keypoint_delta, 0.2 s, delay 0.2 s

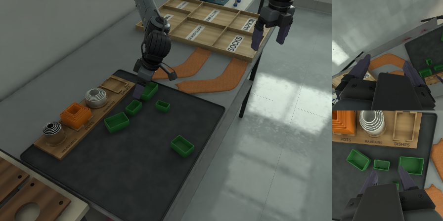R -94 644 757, -34 94 8, 23 0 97, 61. L 344 473 797, 0 100 0, -92 0 -39, 94. Base. Camera 744, 0 71 71, 100 0 0

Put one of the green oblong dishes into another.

R570520484490500522522500510 L500500500 B500500500
